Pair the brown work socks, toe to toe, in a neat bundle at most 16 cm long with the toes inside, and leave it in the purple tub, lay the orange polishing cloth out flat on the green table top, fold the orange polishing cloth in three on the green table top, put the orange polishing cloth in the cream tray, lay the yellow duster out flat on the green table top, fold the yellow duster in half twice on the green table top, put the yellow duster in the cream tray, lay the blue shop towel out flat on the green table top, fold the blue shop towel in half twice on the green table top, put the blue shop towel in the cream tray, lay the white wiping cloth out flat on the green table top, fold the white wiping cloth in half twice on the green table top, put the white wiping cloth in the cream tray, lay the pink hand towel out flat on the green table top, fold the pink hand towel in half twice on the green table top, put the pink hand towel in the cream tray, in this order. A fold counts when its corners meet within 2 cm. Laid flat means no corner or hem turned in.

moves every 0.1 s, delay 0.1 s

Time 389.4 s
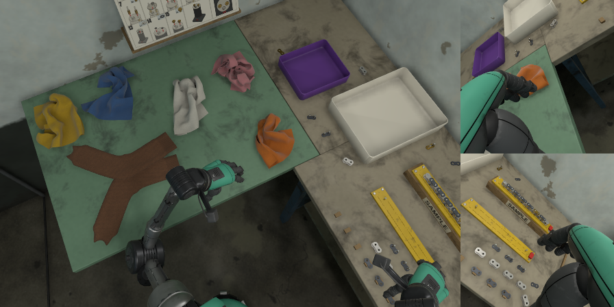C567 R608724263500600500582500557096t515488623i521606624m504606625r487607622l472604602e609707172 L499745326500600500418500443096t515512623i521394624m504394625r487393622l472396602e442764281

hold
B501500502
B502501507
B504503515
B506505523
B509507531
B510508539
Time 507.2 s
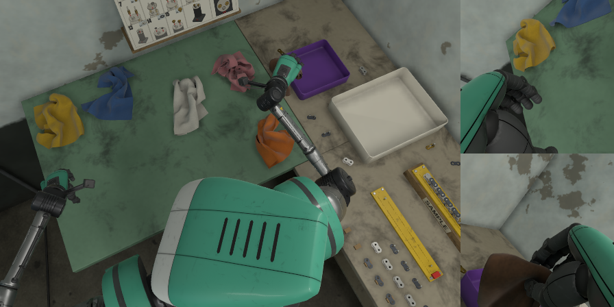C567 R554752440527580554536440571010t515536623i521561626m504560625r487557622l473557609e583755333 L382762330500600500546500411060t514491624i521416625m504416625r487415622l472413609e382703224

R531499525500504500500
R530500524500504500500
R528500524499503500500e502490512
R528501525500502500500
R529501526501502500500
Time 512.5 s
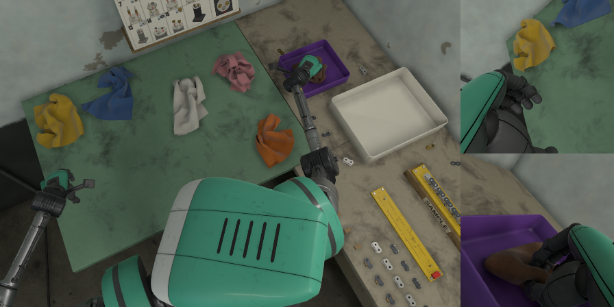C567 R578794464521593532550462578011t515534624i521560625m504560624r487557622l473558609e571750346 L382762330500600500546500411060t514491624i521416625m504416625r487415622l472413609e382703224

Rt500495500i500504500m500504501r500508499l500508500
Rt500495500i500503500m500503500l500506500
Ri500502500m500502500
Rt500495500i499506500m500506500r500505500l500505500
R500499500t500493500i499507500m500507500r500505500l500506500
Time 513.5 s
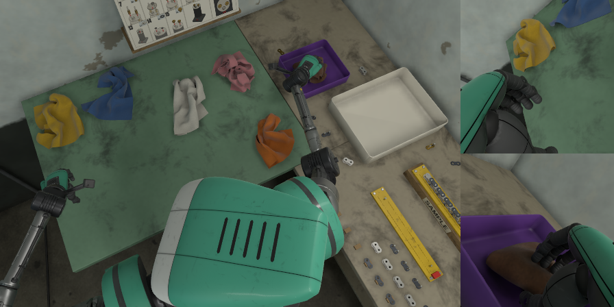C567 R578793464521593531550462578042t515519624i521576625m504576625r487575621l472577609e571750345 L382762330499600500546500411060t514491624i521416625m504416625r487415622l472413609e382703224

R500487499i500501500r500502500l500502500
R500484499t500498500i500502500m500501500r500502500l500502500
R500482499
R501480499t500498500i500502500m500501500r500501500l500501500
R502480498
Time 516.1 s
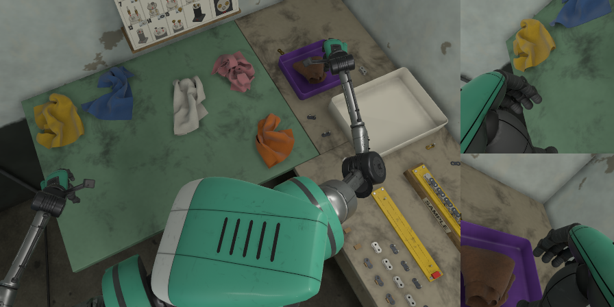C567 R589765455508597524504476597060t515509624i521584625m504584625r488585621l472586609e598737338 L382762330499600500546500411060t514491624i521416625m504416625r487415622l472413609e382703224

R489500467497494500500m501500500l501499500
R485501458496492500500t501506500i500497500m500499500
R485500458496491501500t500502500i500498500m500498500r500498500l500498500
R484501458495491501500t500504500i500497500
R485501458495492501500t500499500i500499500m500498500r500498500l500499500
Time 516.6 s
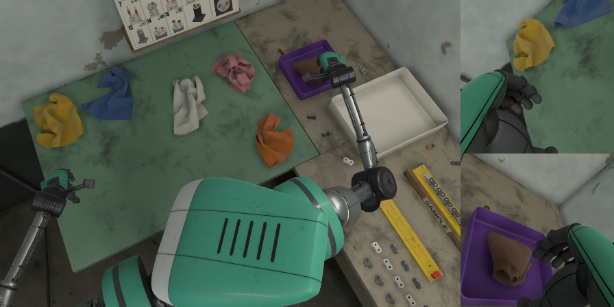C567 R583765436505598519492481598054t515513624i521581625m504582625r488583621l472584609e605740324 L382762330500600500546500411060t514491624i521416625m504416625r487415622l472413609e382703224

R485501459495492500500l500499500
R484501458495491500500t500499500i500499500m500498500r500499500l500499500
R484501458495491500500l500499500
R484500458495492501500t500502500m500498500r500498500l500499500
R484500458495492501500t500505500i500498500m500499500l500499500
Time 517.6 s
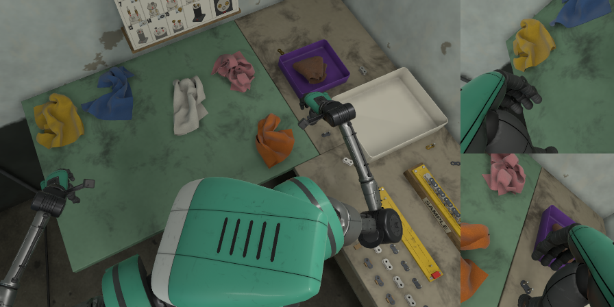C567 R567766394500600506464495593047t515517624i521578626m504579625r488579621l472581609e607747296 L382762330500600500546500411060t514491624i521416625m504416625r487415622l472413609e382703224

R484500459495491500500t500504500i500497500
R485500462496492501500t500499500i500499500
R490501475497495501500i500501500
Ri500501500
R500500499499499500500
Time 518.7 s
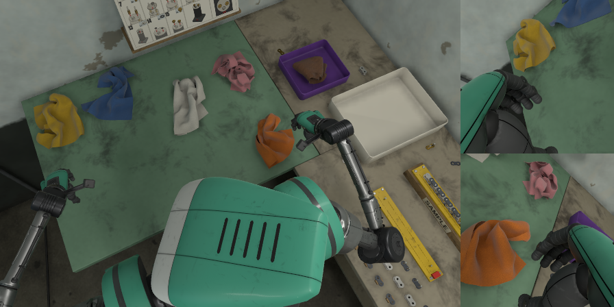C567 R562766379500600500455500589049t515513625i520583626m504570623r488573620l473578609e606747287 L382762330499600500546500411060t514491624i521416625m504416625r487415622l472413609e382703224

Rt500480498i495517497m502481461r502473455l506463460
Rt500486497i497510497m501494474r502487464l503480458
Rr501497482l501496475
Rm500499495r500500495l500500492
Rt500499500m500499497r500500498l501500498
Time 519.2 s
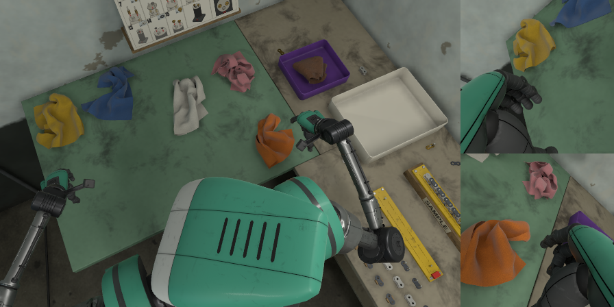C567 R562766379500600500455500589071t515488623i515605624m506544577r490540570l479538563e606747287 L382762330499600500547500411060t514491624i521416625m504416625r487415622l472413609e382703224

Rr500500498l501500498
Rr500500498
Rr500500498l500500498 Lt500503501i499496501m500505499r500502500
Rr500500498 Lt500509501i497489501m500518490r500516495l501506500
Lt501516500i496484499m501536470r501538478l505532494
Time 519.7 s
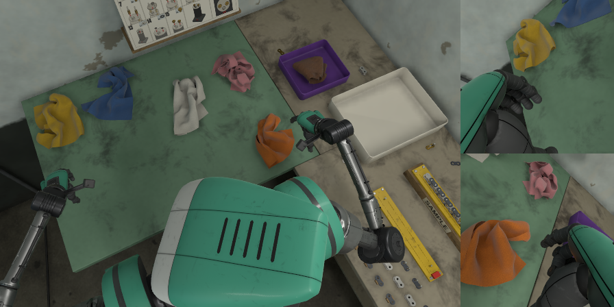C567 R562766379500600500455500589072t515488623i515605623m506543574r490540567l479538561e606747287 L382762330499600500547500411062t514493625i521413626m504420624r487417622l472413610e382703224

Rl500501499 Lt501517498i496484497m502533456r502539459l507547473
Li497490498m502518463r503524458l505536455
Lm501504481r501507472l502513460
Lm500500494
Lt500501500r500500497l500499496
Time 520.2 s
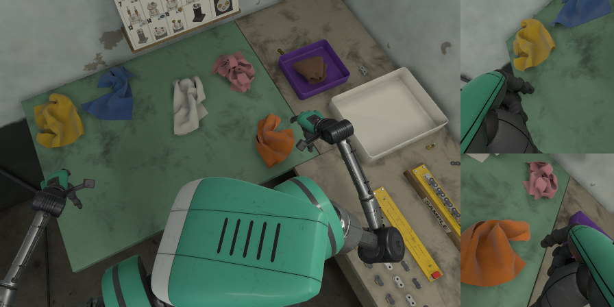C567 R562766379500600500455500589072t515488623i515605623m506543574r490540566l479539559e606747287 L382762330499600500547500411070t515511623i516396624m506456575r490460571l479462563e382703224

Lr500500498l501500498
Lr500500498
Lr500500498
Lr500500498
R500500502500499500500t500504501i500497501 L511500502500502500500t500499500i500501500r500500498
R500502505500497500500 L531500507500505500500t500495502i500505502m500500499r500500498l500499499
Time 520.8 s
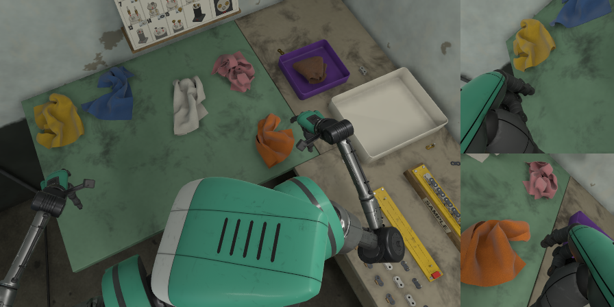C567 R562766379500600500454500589071t515488623i515605623m506543574r490540566l479539559e606747287 L382762330499600500546500411071t515512623i516397625m506456575r490460567l479461560e382703224

R500503508500495500500t500504501i500494502 L547500511500508500500t500499500i500502500
R500504509500495500500t500504501i500493502 L553500512500509500500t500495501i500501500
R501503509500495500500t500508502i500490502m500500499r500501499l500500499 L553501511500510500500t500494501i500504500l500500501
R500503508500495500500t500505500i500496500m500501500r500501500l500500501 L553502510500510500500i499505500
R500503508500494500500i500498499m500500501 L552502510500509499500t500492500i499504500
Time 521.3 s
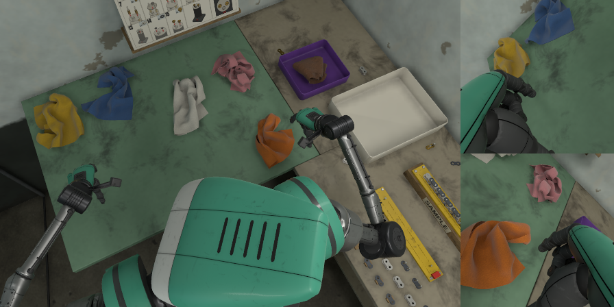C567 R562767383500600500448500585057t515497625i515594626m506543574r490540566l479539559e608746291 L406762335499600500533500406060t515505625i516404626m506456574r490460566l479461559e380709235

R500504507500494500500t500501499i500499499m500500501 L551502510500509499500t500493500i500503500
R500505507500495500500t500506500i500497500 L550502510500509500500t500495499i500504500e501514534
R500505508500495500500t500504500i500495500r500499500l500500499 L549502510500509500500t500495499
R500504508500495500500t500508500i500495500 L549502510500509500500t500492500i500508500
R500504508500495500500t500503500i500496500 L549503509500510499500t500497500i500504500
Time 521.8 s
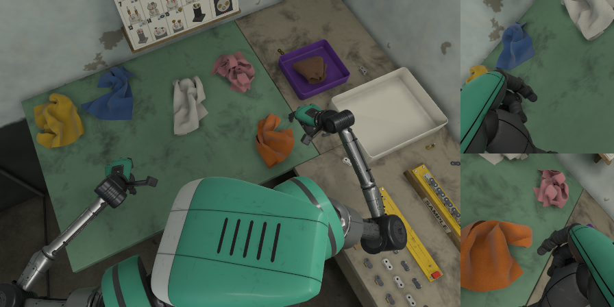C567 R562770387500600500439500580049t515503625i515589626m506544575r490540566l478539560e609744296 L431763341500600500518500402047t515495625i515410626m506456574r490460566l479461560e381717252

R500504507501495500500t500508500i500495500 L548503508500510499500t500495500i500507500
R500505507501495501500t500509500i500495500 L547503508500509500500t500498500i500504500e511513537
R500505506500495500500t500509500i500496500 L547503507500509500500
R500505507500495500500t500503500i500495500 L546502507501508500500t500498500i500504500
R500506507500496500500t500502500i500495500 L545503506500508500500i500504500
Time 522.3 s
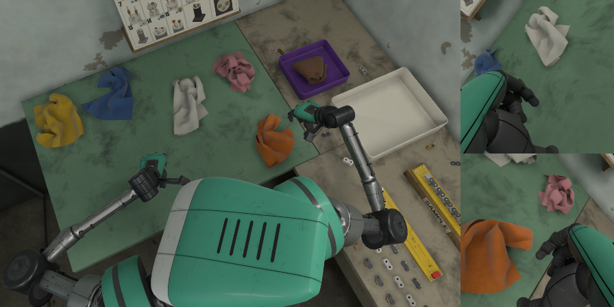C567 R562772391500600500433500574034t515514625i515582626m506544575r490540566l478539559e609744300 L455765345500600500502500400038t515490625i515418626m506456574r490460566l479461560e388724271

R500506507500496500500t500498500i500499500 L545504506500508500500t500498500i500504500
R500506506500496500500t500504499i500496499m500500499r500500499 L545504505500508499500t500497500i500504500e522509534
R500506506500497500500t500501500i500498500r500501500 L545504505500508499500t500497500m500500501
R500507506500497500500t500504500i500496500 L544504505501508500500t500496500i500503500
R500506506500496500500t500504500i500496500 L544505505501508500500t500496500
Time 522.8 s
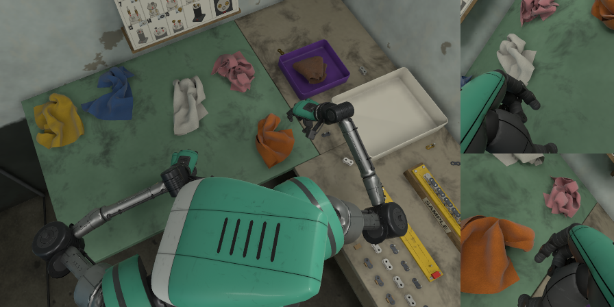C567 R562775394500600500428500569029t515516624i515577625m506544574r490540566l478539559e609744303 L478767348500600500488500401031t515486625i515424626m506456574r490460566l479461560e399730288

R500506506500496500500t500501500i500499500m500500501 L543506504500507500500t500495500i500502500
R500506506501497500500t500502500i500498500 L542507504500507499500t500498499i500504499e528505523
R499507506501497500500t500506499i500494499m500500499r500500498l501500499 L542507503500508499500t500493499i500509499m500500498r500499498l500500498
R500507505500496500500t499500500i499500500m500501500r500499500l501500500 L542507502501508500500t500499500i500502500m500500499r500499500l500501500
R500507505500496500500t500504500i500497500m500500499 L542507501501508500500t500495499i500504499m500500499r500500499l500500499
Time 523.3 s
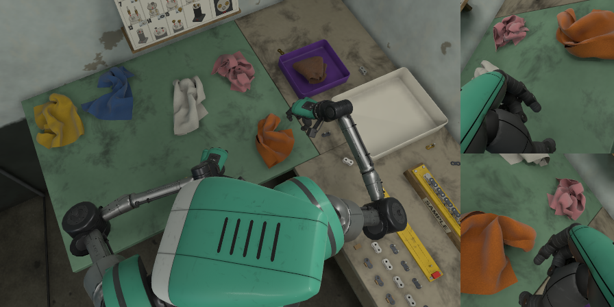C567 R562779397500600500424500565020t515522624i515571625m506543574r490541565l479539559e609743306 L499770350500600500475500403020t515479624i515431625m506456573r490460565l478461559e414733300

R500507505500496500500t500501500i500500501m500500501r500500501l500500501 L541508502500508500500t500499500i500498500m500500501r500500501l501500501
R499508505500496501500i500499500 L540508502500508499500t499500500i499500500
R499508505500496501500t500506499i500494499m500500499r500500499l500500499 L540507502500508499500t500497500i500504500m500500499r501500500l501500500e529501513
R499506504t500501500i500497500m500500501r499500500l501500500 L531505501501506499500t500499500i500500501m500500501r500500501
Rt500505499i500493499m500500499r500500499l500500499 L516502501i500499500m500500501
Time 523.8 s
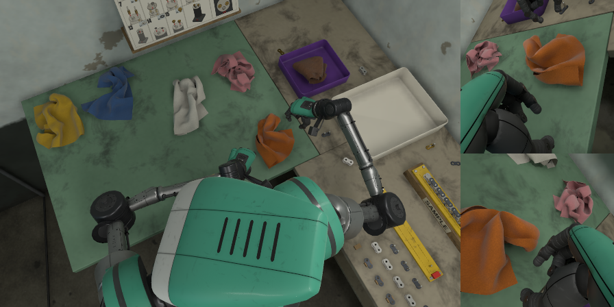C567 R561783400499600500419500559015t515526624i515569625m506543573r490540566l479539559e609743309 L520774352500600500462500408017t515476624i515432625m506457573r490460566l479461559e429734307

Rt500499500i500499500m500500501r500500501l500500501
Rt500498501i500502501 L499500499500500500500
Ri500503501
hold
R499500501500499500500 L499499501 B500499499
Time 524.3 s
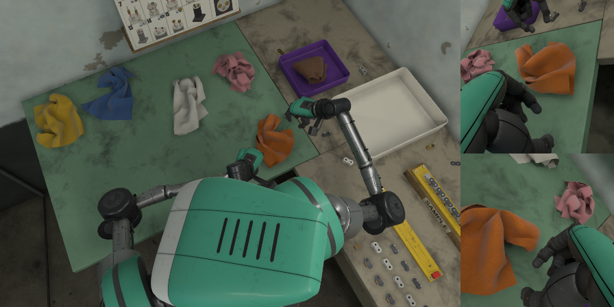C567 R561783400499600500419500559017t515524625i515569626m506543574r490540567l479539560e609743309 L522775352500600500461500408018t515476624i515430625m506457574r490460566l479461559e429734307

R496500503 L497499502500499500500 B499500496
R493499504500498500500 L495499502 B499500493
R490499505 L494500503500498500500 B498501491
R487499506500498500500 L491500503500497500500 B498500489
R485500509500497500500e500494515 L490500505500497500500 B497501486
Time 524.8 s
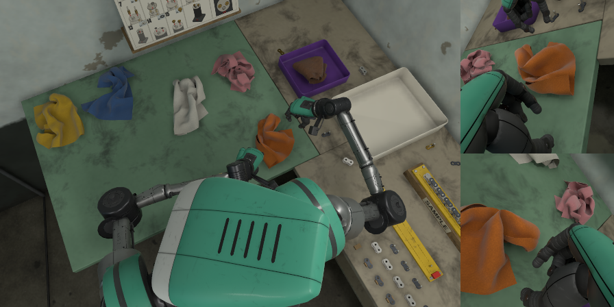C567 R561783400500600500419500559017t515524625i515569626m506543574r490540567l479539560e609742310 L522775352500600500461500408018t515476624i515430625m506457574r490460566l479461559e429734307

R483499510500496500500 L489499505500497500500 B496500483
R481500512500496500500 L488499506500496500500 B495501481
R479499512501496500500 L486500506500496500500 B496501479
R478499512501496500500 L485500507500496500500 B496501478
R476499513501496500500 L484500508500495500500 B495501477
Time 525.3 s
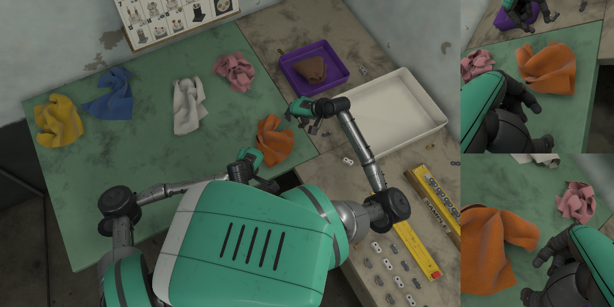C567 R561783400500600500419500558017t515524625i515569626m506543574r490540567l479539560e612740311 L522775352500600500460500408018t515476624i515430625m506457574r490460566l479461559e429734309

R476500515500495500500 L483500508500495500500 B494501476
R475500514500495501500 L484499507500495500500 B495501475
R474499514500495501500 L483499508500495500500 B495501475
R474500514500495500500 L483500508500495500500 B495501474
R474499515501495500500 L482500508500495500500e489496497 B494501475
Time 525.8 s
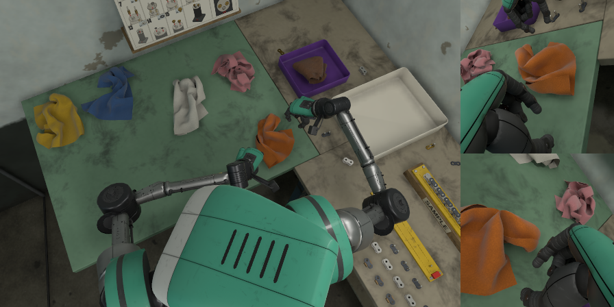C567 R561783400500600499419500558017t515524625i515569626m506543574r490540567l479539560e610742311 L522775352500600500461500408018t515476624i515430625m506457574r490460566l479461559e428734311

R475499514501495500500 L484500507500495500500 B495501476
R477500513501496500500 L485500507500495500500 B495501477
R478500513500496500500 L485500507500496500500 B495501477
R480500513500496500500 L486500508500496500500 B495501479
R481499511500496500500 L488499506500496500500 B496501481
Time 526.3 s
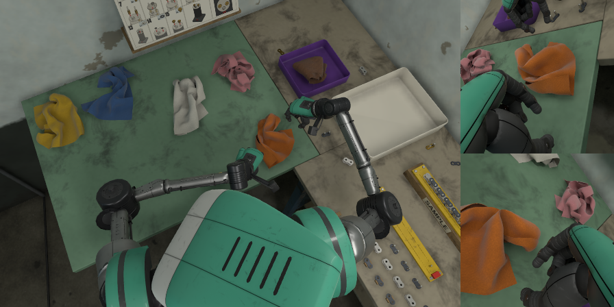C567 R561784400500600499419500559017t515524625i515569626m506543574r490540567l479539560e606744309 L522775352501600500460500408018t515476624i515430625m506457574r490460566l479461559e427733313

R483499509501497500500 L489500505500496500500 B497501484
R486499508501497500500 L490500505 B497501486
R488499507 L492500504500498500500 B498500488
R490500505500498500500 L494499502 B498500490
R494500504 L496500501500498501500 B499500493
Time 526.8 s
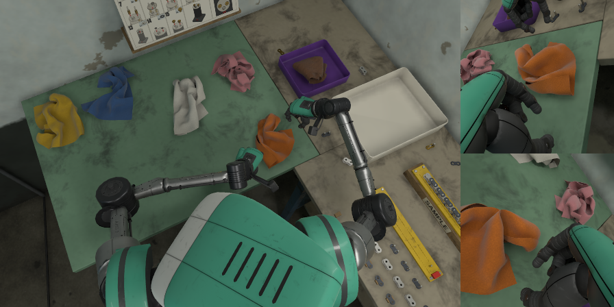C567 R561783400500600500419500559017t515524625i515569626m506543574r490540567l479539560e603745309 L522775352501600500460500408018t515476624i515430625m506457574r490460566l479461559e427733315

R497500502 L498500501
hold
hold
hold
hold
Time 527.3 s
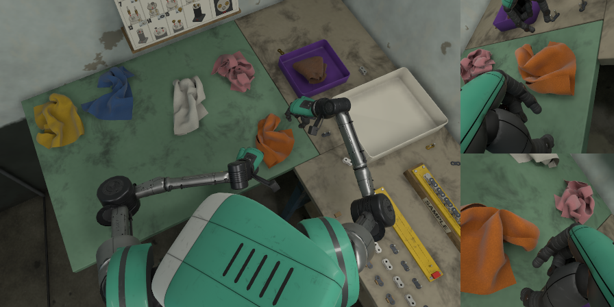C567 R561783400500600500419500559017t515524625i515569626m506543574r490540567l479539560e603745309 L522775352500600500461500408018t515476624i515430625m506457574r490460566l479461559e428733315

R498504498t500501500 L511504512499506501500t500502500i500498500
R496508497i500499500 L523509523497512502500t500503500i500497500
R494511497501500501500t500501500 L528512529497515503500
R495510498t500502500i500498500 L527511528497516503500t500503500i500497500
R495510498 L524511525497516502500
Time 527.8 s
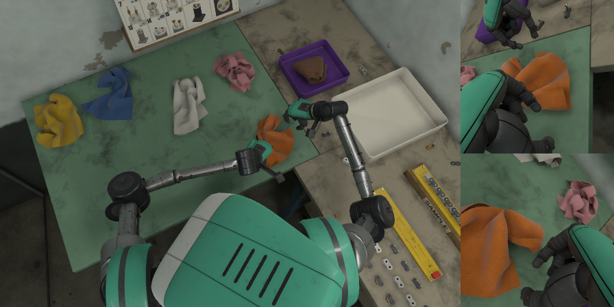C567 R560787399499600501419499559015t515526625i516568626m506543574r490540567l479539560e603747307 L531779362496600496445494417023t515479624i515427625m506457574r490460566l479461559e438731319

R495509498500499501500i500498500 L521511522497516502500t500503500i500498500
R496510498 L518512518497515502500
R497510498501500501500t500501499i500498499 L515512515497515502500t500502500i500498500e523490506
R498509498501500501500i499499500 L511512511497515502500
R499509499t499501500 L507511508498515502500
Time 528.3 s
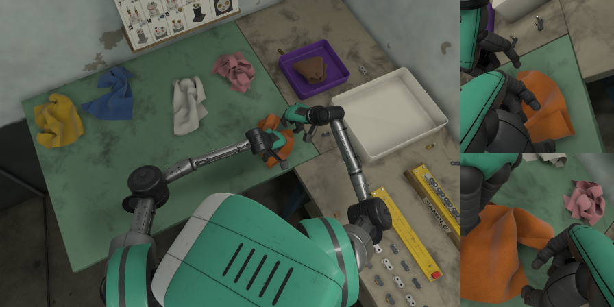C567 R558792399498600501419497558012t516528624i516566625m506543574r490540567l479539560e602749306 L540785370489599491425486435027t515482624i515424625m506457574r490460566l479461559e450728322

R499508500 L504511503499510501500
R499508499 L501512501
R500507499 L499513500
R500507500 L499513500
R500507500 L500512500
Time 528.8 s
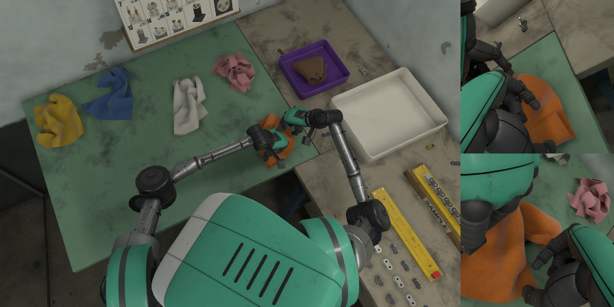C567 R557796398498600502419497558012t515528624i515566626m506543574r490540567l479539560e601750305 L540791371488599491420485442027t515483624i515424625m506457574r490460566l479461559e454730321

R500507500 L500511500
R500507499 L500509500
R500507499 L500508500
R500504500
hold
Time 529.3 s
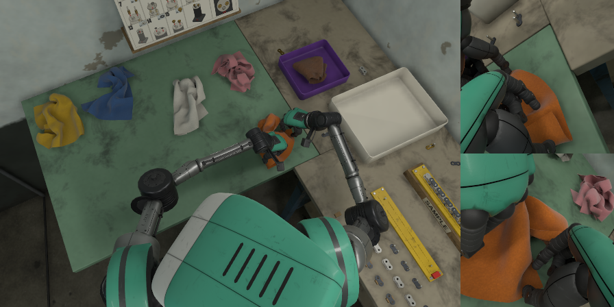C567 R557799398498600502419497558012t515528624i515566626m506543574r490540567l479539560e600750305 L541796371488599492420485442027t515483624i515424625m506457574r490460566l479461559e455731320

Rt500499500
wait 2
R500502499501500502500 L499499499t500498500i500501500
R501502499503500503500 L498499498500501499500t500494500i500505500m500500498r500500498l500500499
R501503499503500504500 L497499498t500496500i499504500m500499500r500500499l500500501
R501503500503500504500 L498500499501501499500i500502500m500499500l500500501
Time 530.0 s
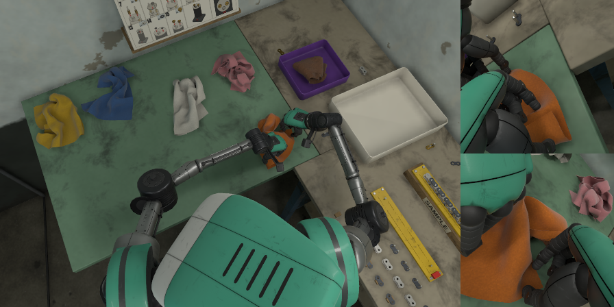C567 R558799398495600504419494558012t515528624i515566626m506543574r490540567l479539560e601751304 L540796371488599492419486443022t515479624i515427625m506456573r490460565l479461559e453732320

L498500499t501493499i501507499m500500499r500500499l500500499
R500504500 L498500499499500500500t500497500i500504500m500501501r500500501l500501500
L498500499498499501500t500498500i500503500l500500501
L498500500t500499500i500501500m500500501r500500501l500500501
Rt500500501 L499500500499500501500t500500501i500501500
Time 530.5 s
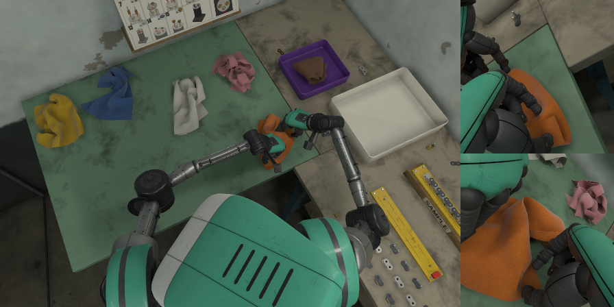C567 R558799398492600506419490558012t515527624i515566626m506543574r490540567l479539560e601751303 L539796370488599491420485442016t515475624i515431625m506457574r490460566l479461560e452732320

Lt500499500i500502500
L500500501500500501500t500494499i500507499m500500498r500500498l501500498
Lt501488497i501512497m500500497r500500497l501500497
Lm500500497r500500497
Lt500496499i500504499m500500497r500500497l501500497
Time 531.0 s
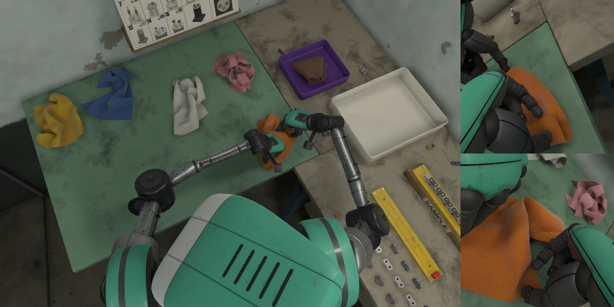C567 R558798398492600506419490558012t515528625i515566626m506543574r490540567l479539560e601751303 L539795370487599491420484442002t516466622i516441623m506457572r490460564l479461558e452732320

Lt499502501i499498501m500500497r500500497
Lt499504502i499496502m500500497r500500497l500500498
Lm500500497r500499498l500499498
Rt500500499 Lm500500499l500499499
Lm500500501r500499501l500499501
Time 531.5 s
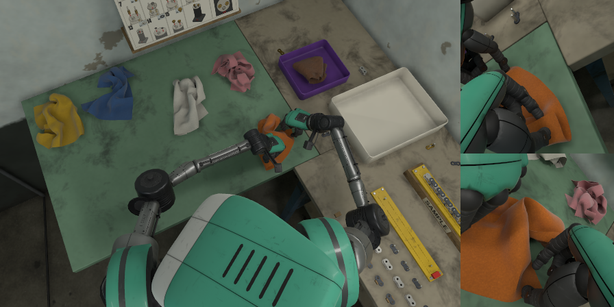C567 R558798398492600506419490558012t515528625i515566626m506543574r490540567l479539560e601751303 L539795370487599491420484443005t515468624i516439624m507457567r490459560l479460554e452732320

Lm500500503r500500502l500500502
Rt500502500i500496499r500500499 Lt500501501i500499501r500500503l500500502
Rt500506499i501491498m500500498r500500498l500500498 Lm500500503l500501502
Rt500502501i500497500m500501500r500500499l501500500 Lt500501500r500500502
Rt500500501i500499500 Lt500499500i500501500l500500501
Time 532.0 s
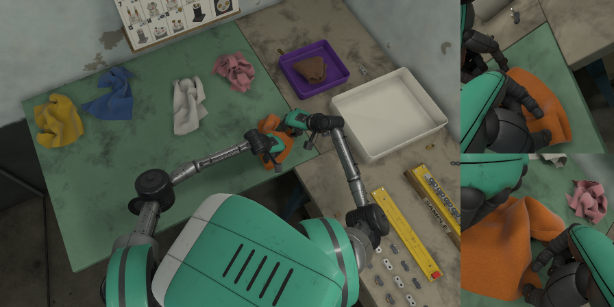C567 R558799398492600506419490558005t515531623i516560625m506543573r490540565l479539559e601751303 L539795370487599491420484443006t515469624i516438625m507457571r490459563l478461557e452732320

Rt501504500i501495499m500500499r500500499l500500499 Lm500500501
Rt500499500i500499500m500500501r500500501l500500501 Ll501500501
Rt500503499i500497499m500499500r500501500l500500499 Lr500500501
Rt499499501i499503501m500500501r500500501l500500501 Li500501500m500500501
R500503499t500499500i500501500
Rt500503499i500496499m500500499r500500499l500500499
Rt500499501i500501500m500500501r500501500l501500500 Lt500499500
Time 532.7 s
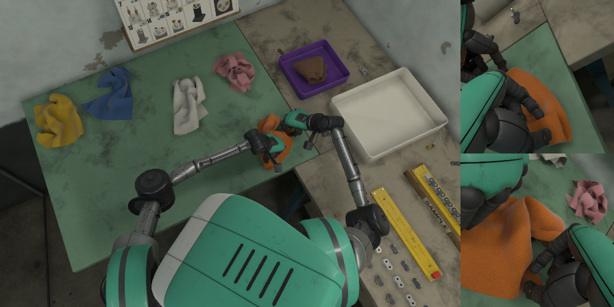C567 R558799398492600506419490558002t515534623i516559625m506544574r490540566l478539560e601751303 L539795370487599491420484442005t515468624i516439625m507457573r491459565l479461558e452732320

Rt500501501i500498500m500500499
Rt501505499i501495498m500500497r500500498l500500498
Rt500498501i500501501m499500500r500499500l500500501 Li500501500
Rt500498501i499502501m500500501l500500501
Rt500502500i500499500m500500501r499500500l501500500
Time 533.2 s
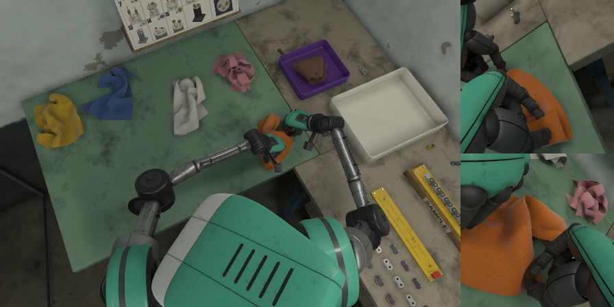C567 R558799398492600506419490558000t515537623i516557625m506543573r490540565l479539559e601751303 L539796370487599491420484442003t515467624i516440625m507457573r491459565l479461558e452732320

Rt500497501i500501500m500500501r500500501l501500500 Lt500499500
R500503500t500501500i500497499m500500501r500501500l500500499
Rt500498501i500502501r500500501l500500501
Rt500499500i500501500 Li500501500
Rt500503499i500496499m500500498r500500499l500500499
Rt500498501i500500501m499500500r500501500l501500500
Rt500500501i500499500m500500499l500500499 Lt500499500
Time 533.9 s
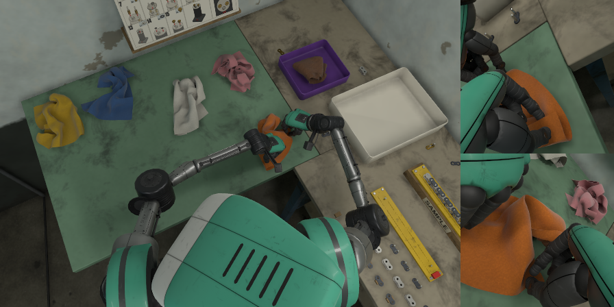C567 R558799398492600506419490558000t515539623i516556625m506543574r490540566l479539559e601751303 L539796370487599491420484443002t515466624i516441625m507457573r491459565l479461558e452732320

Rt500504499i501495498m500500498r500500498l500500498
Rt500497501i500501500m500500501r500499500l500500501
Rt500499500i500498500m500500501l500500501 Li500501500
Rt501503499i501494498m500500498r500501498l500501499
Rt501507498i502490497r500500497l501500497
Rt500499502i500500501m500500501r500500501l501500501 Lt500499500
Rt500499502i500500502m500500503
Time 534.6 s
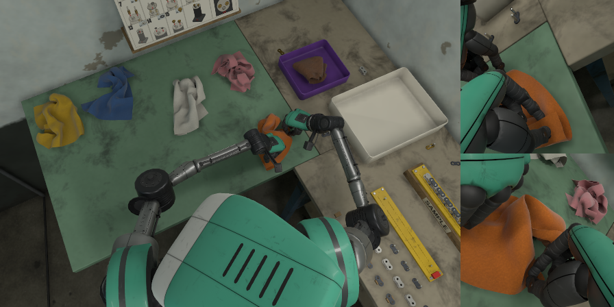C567 R558799398492600506419490558000t516541623i517552624m506544571r490540563l479539557e601751303 L539796370487599491420484443001t515465624i516442625m507457573r491459565l479461558e452732320

Rt500501501i500498500l500500502
Rt500503501i501495499 Li500501500
Rt500504500i501494498
Rt500505500
Ri500497499 Lt500499500
